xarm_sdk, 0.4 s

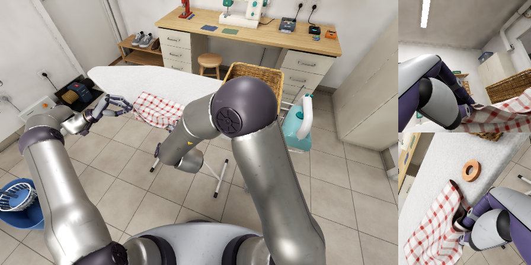R 491 110 901, 66 73 -18, 51 -61 -61, 0, tips 11 46 137, 23 57 138, 6 61 140, -12 53 134. L 582 313 919, 19 -92 -34, -38 26 -89, 0, tips 12 -40 135, 22 -49 136, 5 -53 138, -12 -52 134. Camera 45 -1 1436, 61 0 -79, -1 -100 0
right.set_servo_cartesian([490.7, 110.2, 900.5, -106.2, -50.8, -29.5])
right.set_gripper_position(0)
right.move_thumb(10.9, 46.0, 136.9)
right.move_index(22.8, 56.5, 138.3)
right.move_middle(5.5, 60.9, 140.2)
right.move_ring(-11.9, 52.5, 134.1)
left.set_servo_cartesian([582.3, 312.6, 919.2, -111.2, -17.4, -161.7])
left.set_gripper_position(0)
left.move_thumb(11.8, -39.7, 134.6)
left.move_index(22.2, -48.6, 135.8)
left.move_middle(5.5, -53.2, 138.3)
left.move_ring(-11.9, -52.2, 133.8)

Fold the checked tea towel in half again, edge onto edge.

right.set_servo_cartesian([485.1, 114.6, 881.7, -108.1, -55.9, -25.1])
right.move_thumb(21.8, 88.7, 113.5)
right.move_index(21.0, 31.1, 125.9)
right.move_middle(5.5, 43.5, 131.0)
right.move_ring(-11.5, 52.7, 134.1)
left.set_servo_cartesian([579.8, 314.8, 912.7, -110.9, -16.7, -161.7])
left.move_thumb(20.8, -73.7, 117.9)
left.move_index(20.4, -28.8, 125.2)
left.move_middle(5.5, -39.8, 130.8)
left.move_ring(-11.5, -52.1, 133.8)
